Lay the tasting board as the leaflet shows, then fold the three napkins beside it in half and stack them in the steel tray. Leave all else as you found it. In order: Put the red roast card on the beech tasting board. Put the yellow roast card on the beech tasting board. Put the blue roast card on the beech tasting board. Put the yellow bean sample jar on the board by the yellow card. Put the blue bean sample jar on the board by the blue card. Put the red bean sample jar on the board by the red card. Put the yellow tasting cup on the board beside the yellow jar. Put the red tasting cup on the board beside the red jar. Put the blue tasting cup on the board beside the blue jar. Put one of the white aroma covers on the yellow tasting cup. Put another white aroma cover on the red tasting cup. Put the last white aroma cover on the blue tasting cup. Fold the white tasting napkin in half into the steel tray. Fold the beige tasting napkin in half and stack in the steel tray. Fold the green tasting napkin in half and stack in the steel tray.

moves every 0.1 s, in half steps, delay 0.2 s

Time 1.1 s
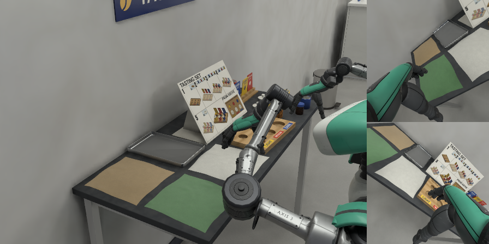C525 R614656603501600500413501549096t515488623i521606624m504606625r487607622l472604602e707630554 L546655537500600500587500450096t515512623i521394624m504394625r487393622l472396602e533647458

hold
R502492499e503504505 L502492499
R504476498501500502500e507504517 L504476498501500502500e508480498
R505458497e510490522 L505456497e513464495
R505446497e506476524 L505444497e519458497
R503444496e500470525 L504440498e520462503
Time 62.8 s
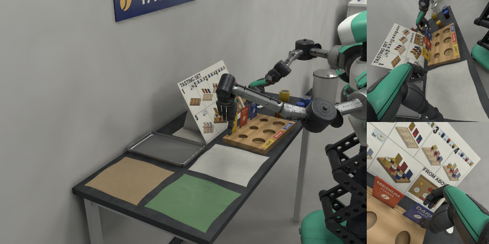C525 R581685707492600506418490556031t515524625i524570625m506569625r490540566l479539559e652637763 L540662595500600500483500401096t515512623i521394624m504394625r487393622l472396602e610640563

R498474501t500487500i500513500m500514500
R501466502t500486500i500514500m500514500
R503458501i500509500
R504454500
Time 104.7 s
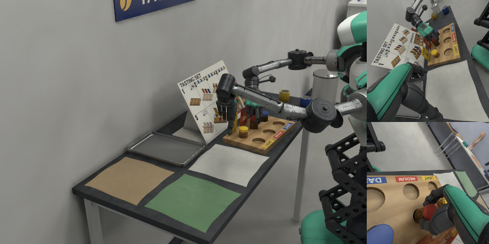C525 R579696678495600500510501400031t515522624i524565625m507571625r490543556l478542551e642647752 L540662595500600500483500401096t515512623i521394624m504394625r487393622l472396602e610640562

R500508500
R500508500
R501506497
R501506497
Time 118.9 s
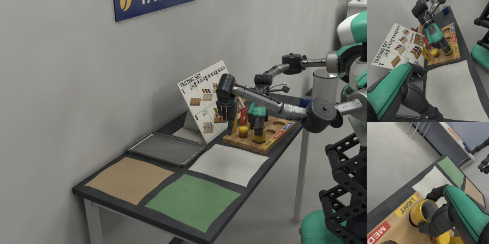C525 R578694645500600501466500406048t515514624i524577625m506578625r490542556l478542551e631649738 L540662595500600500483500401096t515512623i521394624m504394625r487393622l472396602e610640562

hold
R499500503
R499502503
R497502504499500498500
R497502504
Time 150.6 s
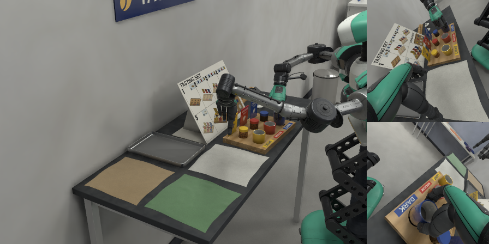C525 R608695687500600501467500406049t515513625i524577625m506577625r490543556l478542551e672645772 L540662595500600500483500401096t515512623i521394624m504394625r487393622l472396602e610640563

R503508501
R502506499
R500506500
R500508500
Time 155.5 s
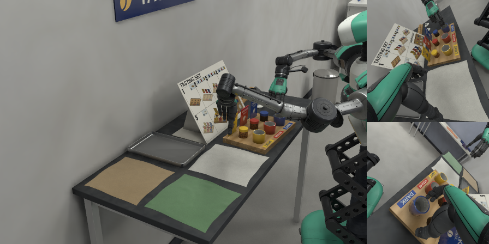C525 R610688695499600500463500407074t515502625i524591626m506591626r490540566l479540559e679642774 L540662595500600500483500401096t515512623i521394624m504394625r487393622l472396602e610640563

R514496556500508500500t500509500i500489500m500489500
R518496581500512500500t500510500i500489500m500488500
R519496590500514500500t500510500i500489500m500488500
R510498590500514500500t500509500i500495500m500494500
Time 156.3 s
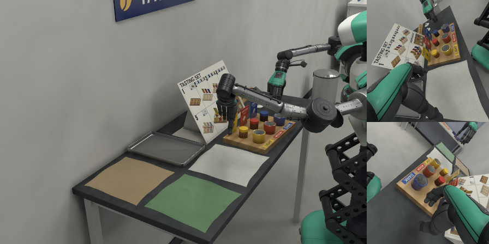C525 R613688721499600500451500413042t515518625i524575626m506575626r490540566l479540559e699637776 L540662595500600500483500401096t515512623i521394624m504394625r487393622l472396602e610640563

R458516577500512500500t500507499i500497499m500498499r500500499
R455518577500512500500t499500501i500502500m500503501r500500501
R454518575502512499500
R456518569502512499500t500498501m500502501
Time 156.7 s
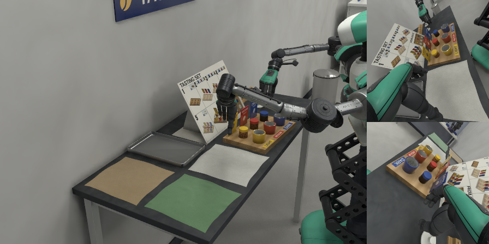C525 R605691738499600500444500417035t515522623i524571625m506571624r490540566l479539559e699637776 L540662595500600500483500401096t515512623i521394624m504394625r487393622l472396602e610640562

R462520564501510502500
R474528548501508502500
R484536529
R492540511
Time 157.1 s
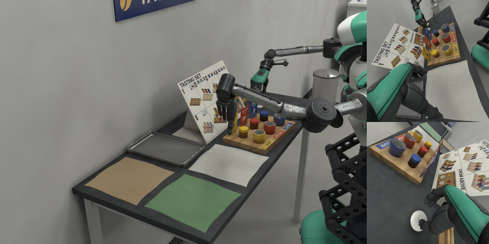C525 R596695752500600500437500422038t515521624i523573625m506573625r490540566l479539559e693640776 L540662595500600500483500401096t515512623i521394624m504394625r487393622l472396602e610640562

R496536502
R499530498
R501522497
R501514497
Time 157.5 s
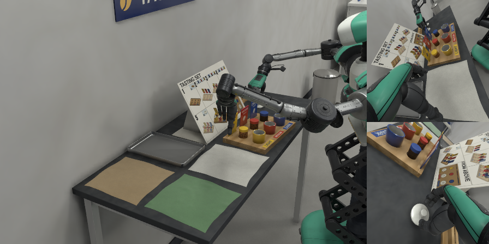C525 R594703754500600500437500423038t515521624i523573625m506573625r490540566l479539559e690642776 L540662595500600500483500401096t515512623i521394624m504394625r487393622l472396602e610640562

hold
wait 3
Rt500503500i500498500m500497500
Rt500506500i500496500m500495500
Rm500495500
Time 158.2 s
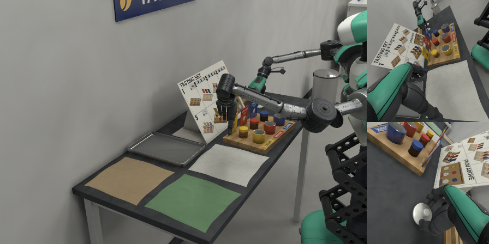C525 R594706754499600501437500423038t515521624i523573625m506573625r490540566l479539559e690643776 L540662595500600500483500401096t515512623i521394624m504394625r487393622l472396602e610640563

Rt500505500i500496500m500495500
Rt500504500i500496500m500495500
Rt500504500i500496500m500495500
Rt500504500i500496500m500495500
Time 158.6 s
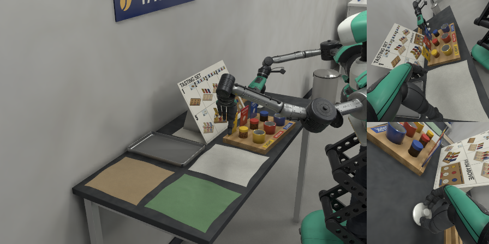C525 R594705754499600501437500423026t515527624i523568625m506567625r490540566l479539559e690643776 L540662595500600500483500401096t515512623i521394624m504394625r487393622l472396602e610640563

Rt500504500i500496500m500495500
Rt500504500i500496500m500495500
Rt500505500i500496500m500495500
Rt499500500i500496501m500494500
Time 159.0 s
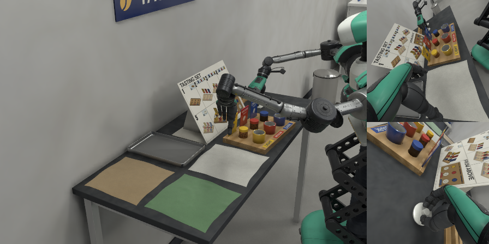C525 R594705754499600501437500423016t515531625i523563625m506561626r490540566l479539559e690643776 L540662595500600500483500401096t515512623i521394624m504394625r487393622l472396602e610640563

Ri500496500m500500499
Rt500500499i500495500m500500499
Ri500494499
Rt500503500i500499500m500499500
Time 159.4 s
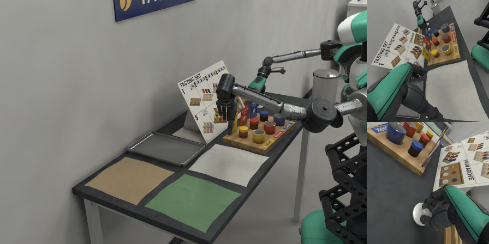C525 R594705754499600501437500423013t515531625i523559626m507559626r490540566l479539559e690643776 L540662595500600500483500401096t515512623i521394624m504394625r487393622l472396602e610640563

Rt500508499i500498499m500497499r500500499
Rt501512497i499497498m500495498r500500497l500501498
Rt501514496i499495498m499494497l501500497
Rt501509497i499496498m499495498r500500497l501501497
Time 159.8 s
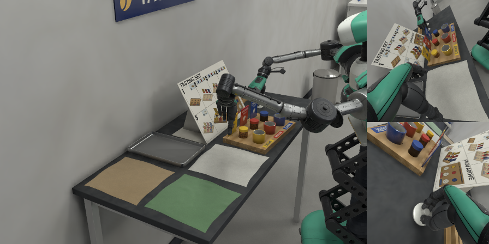C525 R594705754499600501437500423011t515532625i524557626m507559626r490540566l479539559e690643776 L540662595500600500483500401096t515512623i521394624m504394625r487393622l472396602e610640563

R500498500t501507498r500500497l501501498
R502492499r500500497l501500498
R503486501i499496499r500500497l500500498
R503478501
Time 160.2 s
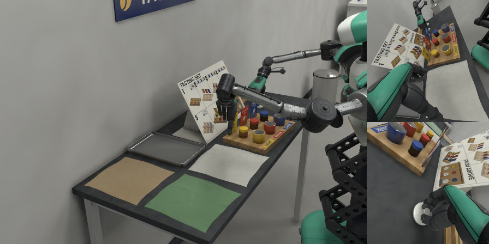C525 R594705754499600501437500423010t515533624i524557625m506558625r490540562l479540556e690643776 L540662595500600500483500401096t515512623i521394624m504394625r487393622l472396602e610640563

R504472498t500508498r500501497l500500498
R507464496
R511458492
R519456481500498500500r500501499l500501499
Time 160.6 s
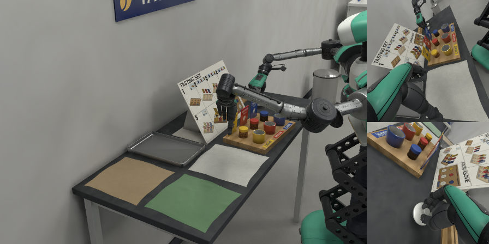C525 R595701754499600501437500423010t515533625i524558625m506558625r490540559l479540553e691642776 L540662595500600500483500401096t515512623i521394624m504394625r487393622l472396602e610640563

R528460467499496498500
R534468450499494498500
R541474437500492500500r499501499l500501499
R546474430500490500500
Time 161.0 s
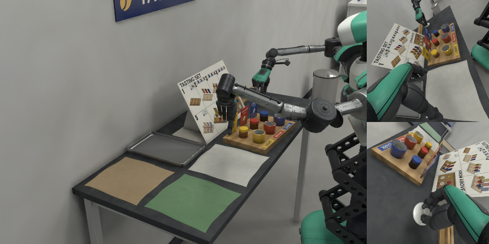C525 R600692749500600501438500422010t515533625i524557625m506558625r490541557l478541552e695639776 L540662595500600500483500401096t515512623i521394624m504394625r487393622l472396602e610640563

R549472426499490498500t500509497r499501499
R545474423499492498500t500511497i499495498m500495498r500501499
R538478423498492501500i499494498
R528484421498492501500t500509497i499495498
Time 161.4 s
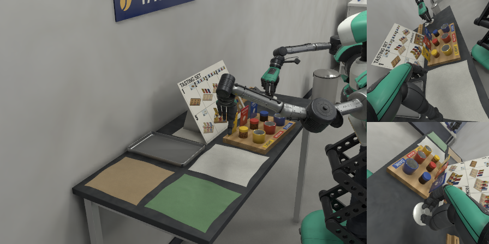C525 R609687734500600501443501418010t515533624i524557625m506558625r490542556l478541551e701636776 L540662595500600500483500401096t515512623i521394624m504394625r487393622l472396602e610640563

R516488421499492498500t500508498i499496499m500496498
R499490419
R482492416e437518505
R468496415498500501500
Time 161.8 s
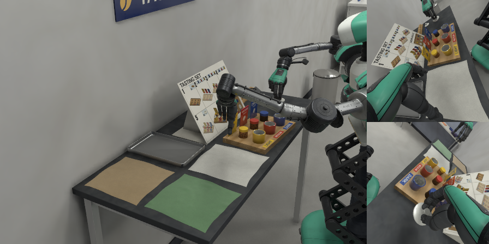C525 R614684717500600501448501415010t515533624i524557625m506558625r490542556l478541551e701636776 L540662595500600500483500401096t515512623i521394624m504394625r487393622l472396602e610640563

R459500415
R459502415t501509497
R462500416t501511497i499495498m500495498
R463498418
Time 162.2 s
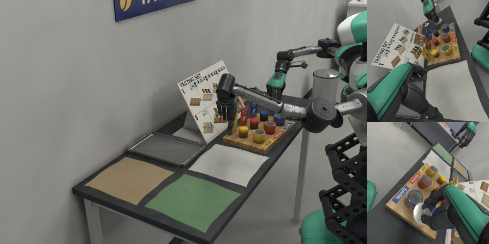C525 R607684699500600500448500415010t515533625i524557625m506558625r490542556l478541551e685640776 L540662595500600500483500401096t515512623i521394624m504394625r487393622l472396602e610640562

R463500418t501511497i499494498m500494498r500501500
R462500416
R459500415e415506452
R457498416e417500447
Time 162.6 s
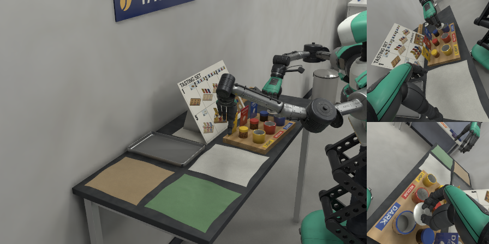C525 R599684682500600500448500415010t515533624i524557625m506558625r490543556l478541551e665644770 L540662595500600500483500401096t515512623i521394624m504394625r487393622l472396602e610640562

R454496418
R453498421
R452500424
R456502431
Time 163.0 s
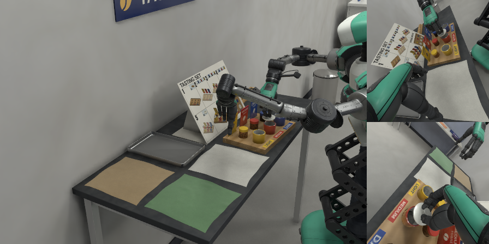C525 R590683665500600500448501415010t515533624i524557625m506558625r490543556l478541551e648645759 L540662595500600500483500401096t515512623i521394624m504394625r487393622l472396602e610640562

R460502438
R465502448
R471502459
R480506472
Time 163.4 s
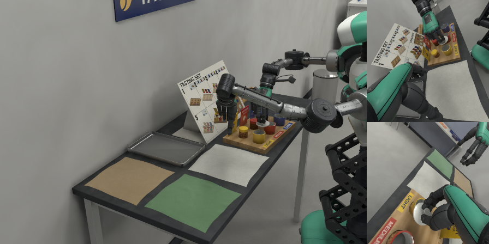C525 R581684650500600501448501415010t515533624i524557625m506558626r490543556l478541551e636646746 L540662595500600500483500401096t515512623i521394624m504394625r487393622l472396602e610640562

R490512485t501510497i499495498m500495497
R497514495t500508498i499496499m500496498e498500496
R500512500
hold
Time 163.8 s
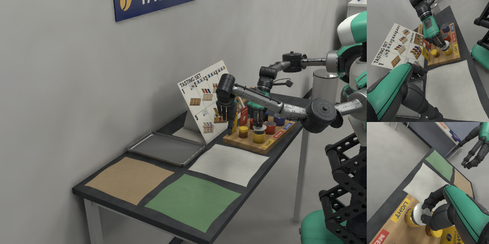C525 R577686645500600500448500415010t515533624i524557625m506558625r490543556l478541551e632647739 L540662595500600500483500401096t515512623i521394624m504394625r487393622l472396602e610640562

R503502501t501508498
hold
hold
hold
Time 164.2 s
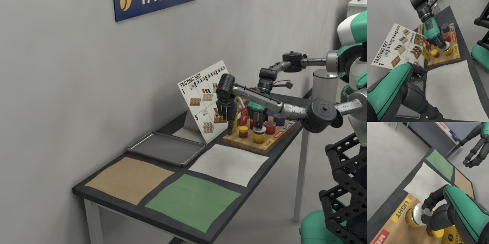C525 R578687645500600500448500415010t515533625i524557625m507559625r490543556l478541551e632647739 L540662595500600500483500401096t515512623i521394624m504394625r487393622l472396602e610640562

R498500501
hold
R500502500
R500502500
R500506500
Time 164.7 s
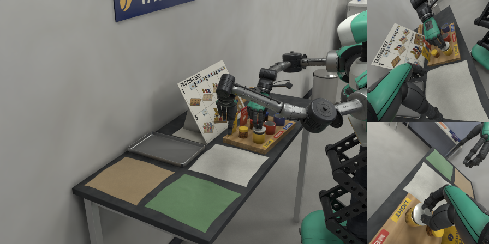C525 R577687645500600500448500415010t515533625i524557625m507558625r490543556l478541551e632647739 L540662595500600500483500401096t515512623i521394624m504394625r487393622l472396602e610640562

R498508501
R500510500
R501508502
R501508502
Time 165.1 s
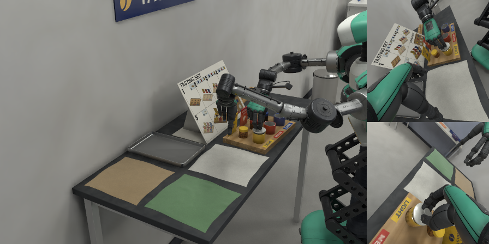C525 R577688645500600500448500415010t515533625i524557625m507558625r490543556l478541551e632647739 L540662595500600500483500401096t515512623i521394624m504394625r487393622l472396602e610640562

R501508502
R502508499
R504506498
hold
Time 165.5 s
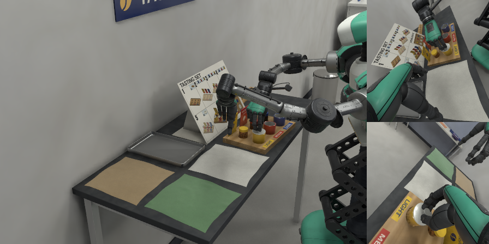C525 R577690646500600500448500415010t515533625i524557625m507558625r490543556l478541551e632648739 L540662595500600500483500401096t515512623i521394624m504394625r487393622l472396602e610640562

R502504499
R500498500
Rt501509497i499496498
hold
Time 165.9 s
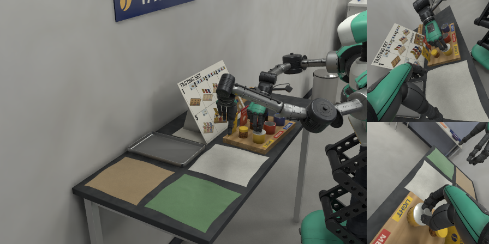C525 R577691645499600500448500415010t515532625i524557625m506558625r490543556l478541551e632649739 L540662595500600500483500401096t515512623i521394624m504394625r487393622l472396602e610640562

R500500500
hold
hold
Rt501506499i499497499m500497499
Rt500501500i500499500m500499500
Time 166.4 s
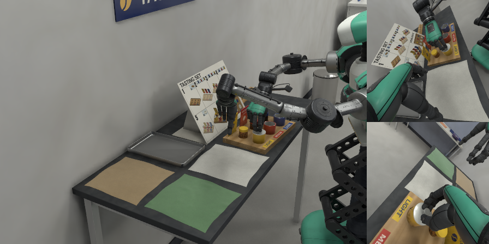C525 R577691645500600500448500415010t515533624i524557625m507558625r490543556l478541551e632649739 L540662595500600500483500401096t515512623i521394624m504394625r487393622l472396602e610640562

Rt500499500i500501500m500501500
Rt500499500i500502500m500502500
Rt500498500i500502500m500503500
Rt500498500i500503500m500503500
Rt500494500i500508500m500508500r500499502l500499501
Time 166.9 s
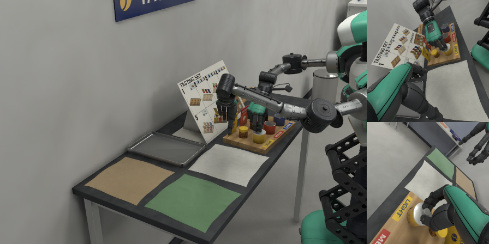C525 R577691645500600500448500415014t515531625i524559625m507560625r490543556l478541551e632649739 L540662595500600500483500401096t515512623i521394624m504394625r487393622l472396602e610640562

Rt500489500i500513500m500512500r500500504l500499504
Rt500492500r500499504l500499503
Ri500507500l501499506
Rr500497504l501499504
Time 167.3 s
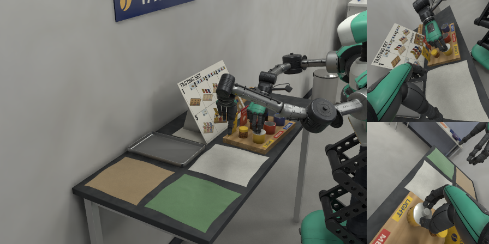C525 R577691645500600500448500415031t515523625i524569625m507570625r490543559l478540554e632649739 L540662595500600500483500401096t515512623i521394624m504394625r487393622l472396602e610640562

Rr500498504l501499504
Rr500499504
Rr500500502
Rr500500502
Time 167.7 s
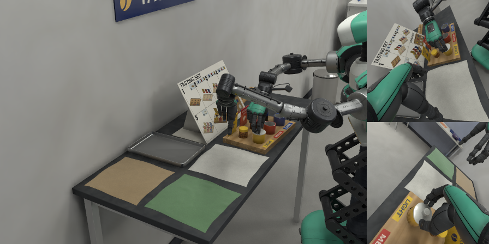C525 R577691645500600500448500415038t515521625i524573625m507573625r490540563l479539559e632649739 L540662595500600500483500401096t515512623i521394624m504394625r487393622l472396602e610640562

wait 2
R500492500
R501486502
R500476500
R501468502
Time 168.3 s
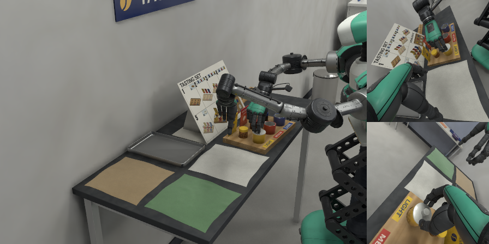C525 R577690645500600500448500415038t515521625i524573625m507573625r490540566l479539559e632649739 L540662595500600500483500401096t515512623i521394624m504394625r487393622l472396602e610640562

R505464509
R511470521
R524482541
R536490558500502500500
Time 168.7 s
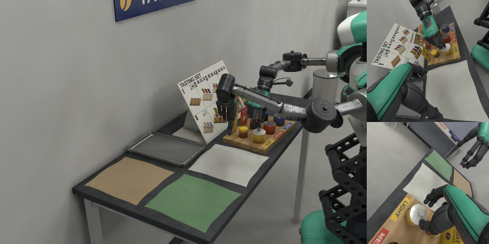C525 R578684647499600500448500415038t515521625i524573625m507573625r490540566l479539559e632646740 L540662595500600500483500401096t515512623i521394624m504394625r487393622l472396602e610640562

R543498572
R547500579502502499500e559494568
R549500583
R548500581
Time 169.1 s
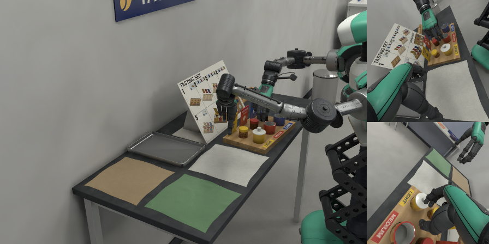C525 R585682659499600500447500415038t515521625i524573625m507573625r490540566l479539559e639646750 L540662595500600500483500401096t515512623i521394624m504394625r487393622l472396602e610640563

R548502581499502498500
R546502582
R546500582502502499500
R547498584502502499500
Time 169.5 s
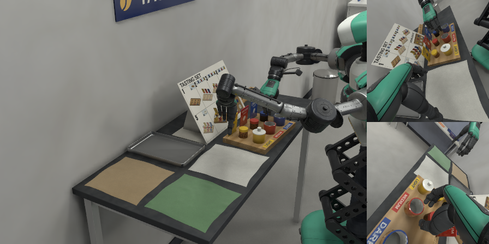C525 R595682676499600500445499416038t515521625i524573625m507573625r490540566l479539559e655645764 L540662595500600500483500401096t515512623i521394624m504394625r487393622l472396602e610640562

R545496585
R545500587501502497500
R537502587
R532506585499502498500
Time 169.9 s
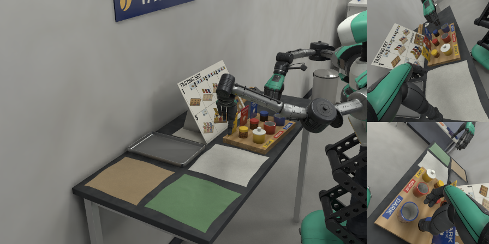C525 R605682694499600500444500417038t515521625i524573625m507573625r490540566l479539559e674643773 L540662595500600500483500401096t515512623i521394624m504394625r487393622l472396602e610640563

R520508584500504500500
R512510586502508499500
R505510590501510497500
R499512591499510498500
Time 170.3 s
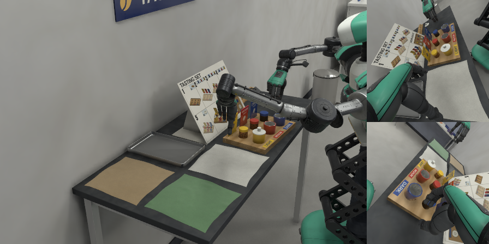C525 R611684711499600500442500418038t515521625i524573625m507573625r490540566l479539559e693638776 L540662595500600500483500401096t515512623i521394624m504394625r487393622l472396602e610640563

R495514591500508500500
R493516592500508500500
R493518592502510499500
R493518592502510499500
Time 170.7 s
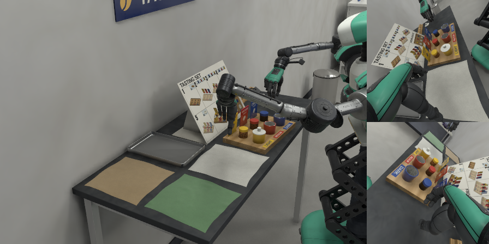C525 R610686731499600500437500422038t515521625i524573625m507573625r490540566l479539559e703635776 L540662595500600500483500401096t515512623i521394624m504394625r487393622l472396602e610640562

R496516593500508500500
R494514594500508500500
R495510596502510499500
R493510597502510499500
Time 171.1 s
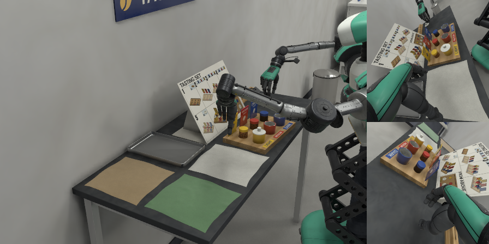C525 R609690750500600500432500427038t515521625i524573625m507573625r490540566l479539559e706634775 L540662595500600500483500401096t515512623i521394624m504394625r487393622l472396602e610640562

R492510595500510500500
R492514591500510500500
R493518581503508501500
R495524566503506501500
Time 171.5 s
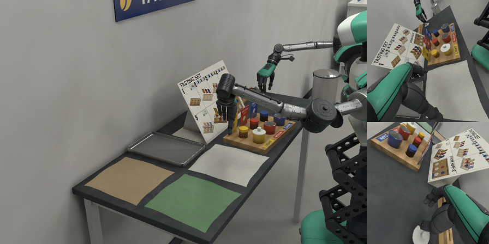C525 R607692770500600500427500432038t515521625i524573625m507573625r490540566l479539559e705634776 L540662595500600500483500401096t515512623i521394624m504394625r487393622l472396602e610640562

R495532541
R497540520500502500500
R499542507
R501536502
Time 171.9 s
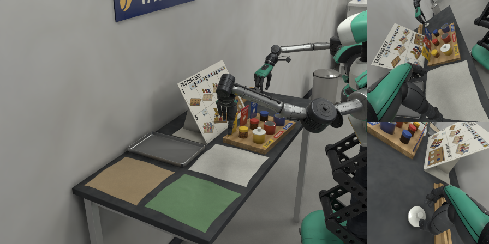C525 R606698782500600500425500434038t515521625i524573625m507573625r490540566l479539559e701636776 L540662595500600500483500401096t515512623i521394624m504394625r487393622l472396602e610640562

R502526499
R501516497
R501508497
hold
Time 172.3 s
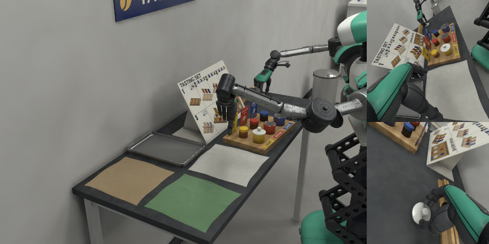C525 R606705783500600500424500435038t515521625i524573625m507573625r490540566l479539559e700638776 L540662595500600500483500401096t515512623i521394624m504394625r487393622l472396602e610640562

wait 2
Rt500506500i500496500m500495500
hold
Ri500496500m500495500
Rt500505500i500496500m500495500
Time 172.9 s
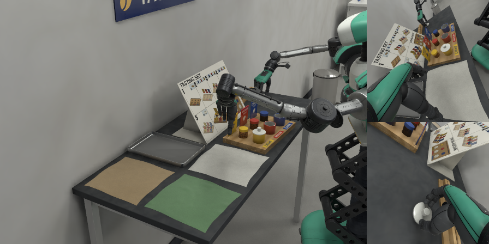C525 R606706782500600500424500435036t515521625i524572625m507573625r490540566l479539559e700638776 L540662595500600500483500401096t515512623i521394624m504394625r487393622l472396602e610640562

Rt500505500i500496500m500495500
Rt500505500i500496500m500495500
Rt500505500i500495500m500495500
Rt500505500i500496500m500495500
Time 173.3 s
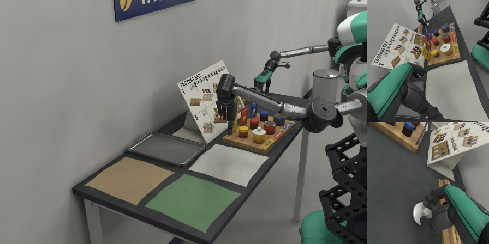C525 R606706782500600500424500435023t515529625i524567625m507566625r490540566l479539559e700638776 L540662595500600500483500401096t515512623i521394624m504394625r487393622l472396602e610640562

Rt500505500i500495500m500495500
Rt500500499i500495500m500494500
Ri500495500m500499499
Rt500500499i500495500m500500499
